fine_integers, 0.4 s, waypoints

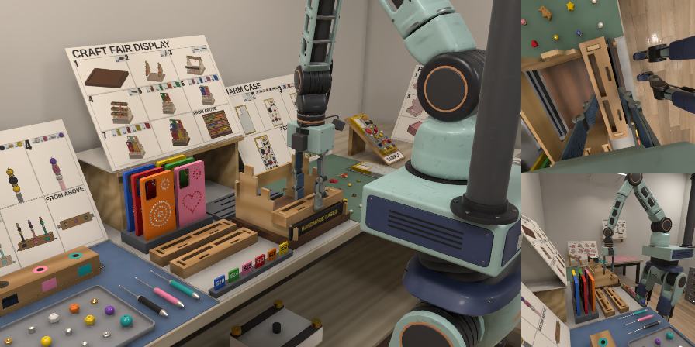R 400 -94 84, 0 0 -100, -100 0 0, 45. Base. Camera -320 854 575, 64 -69 -34, -73 -68 0
39999,-9386,8403,22207,-22148,18,4493,0,0,0

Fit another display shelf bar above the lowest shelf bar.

40041,-9387,8784,22205,-22171,39,5939,-4,-16,1
